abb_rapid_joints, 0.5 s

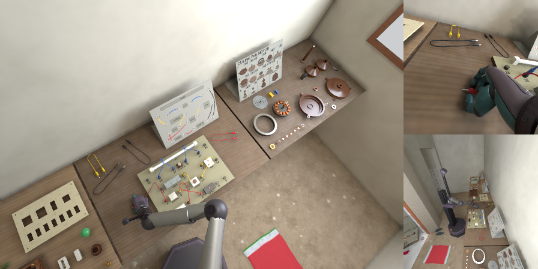R joints 25 86 57 104 33 -45 -55, 553 225 -3, 3 37 -93, 100 -6 0, 14, tips 17 27 106, 17 67 107, 6 43 74, -10 40 66, -21 39 60. Torso joints 732. Base. Camera 355 14 1323, 35 -20 -91, -31 -95 9
MoveAbsJ [25.2,85.9,57.4,104.2,32.6,-44.8,-54.9], vmax, fine, tool0;
g_MoveTo 13.6;
Set_thumb [17.1,26.8,106.2];
Set_index [17.3,67.4,107.2];
Set_middle [6.0,43.3,73.9];
Set_ring [-10.1,40.1,65.8];
Set_little [-21.4,39.4,59.6];
Set_torso [732.2];
Set_base [0.0,0.0,0.0];

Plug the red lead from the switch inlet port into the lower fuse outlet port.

MoveAbsJ [22.2,81.9,56.8,103.6,39.7,-45.3,-60.7], vmax, fine, tool0;
Set_thumb [17.0,26.5,106.3];
Set_index [17.3,67.3,107.2];
Set_middle [5.8,43.3,74.0];
Set_ring [-10.2,40.0,65.8];
Set_little [-21.2,39.5,59.1];
Set_torso [735.0];
Set_base [0.1,-0.1,0.0];
